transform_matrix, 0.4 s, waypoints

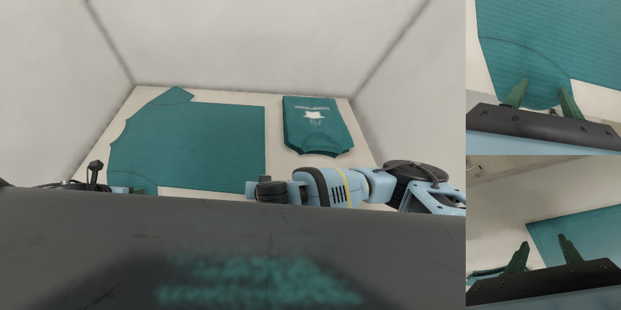R 346 -78 847, 47 0 -88, 0 100 0, 58. L 300 372 844, 43 0 -90, 0 -100 0, 61. Base. Camera 141 4 1373, 53 4 -85, 7 -100 0
right matrix: -0.883 0.002 0.470 0.346 0.002 1.000 -0.001 -0.078 -0.470 0.000 -0.883 0.847; gripper: 0.058
left matrix: 0.903 0.002 0.430 0.300 0.001 -1.000 0.001 0.372 0.430 0.000 -0.903 0.844; gripper: 0.061
base: 0.000 0.000 0.000

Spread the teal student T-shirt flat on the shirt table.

right matrix: -0.883 0.002 0.469 0.347 0.002 1.000 0.000 -0.064 -0.469 0.001 -0.883 0.831; gripper: 0.068
left matrix: 0.884 0.000 0.468 0.284 0.002 -1.000 -0.003 0.390 0.468 0.004 -0.884 0.831
